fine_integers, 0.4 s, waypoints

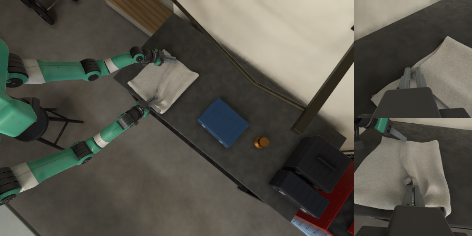R 478 178 40, 52 59 -62, 75 -66 0, 3. L 598 406 24, 76 14 -64, 18 -98 0, 11. Base. Camera 587 -144 1139, 0 19 -98, 100 -6 -1
47848,17832,4016,-23153,-10506,-11216,342,59765,40614,2394,-27646,-2557,-13031,1131,0,0,0

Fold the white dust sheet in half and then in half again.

47858,17919,4027,-23157,-10503,-11219,0,59728,40935,2737,-28362,-3295,-13508,4370,5,-7,4
